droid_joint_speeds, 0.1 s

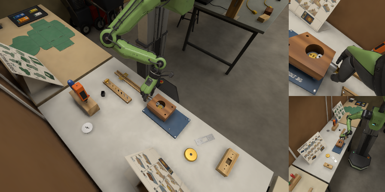R joints -39 46 126 -95 117, 218 -419 63, 2 -2 -100, 2 -100 2, 25, tips 15 19 124, 15 75 125, 6 43 74, -10 40 66. Torso joints 842. Base. Camera 513 -789 806, -36 41 -84, 74 67 1

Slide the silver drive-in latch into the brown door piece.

[-0.17, 0.08, 0.04, 0.07, 0.15, 0.74, 0.000, 0.000, 0.000, 0.000, 0.000, 0.000, 0.000, 0.000, 0.000, 0.000, 0.000, 0.000, 0.000, 0.000, 0.000, 0.00]
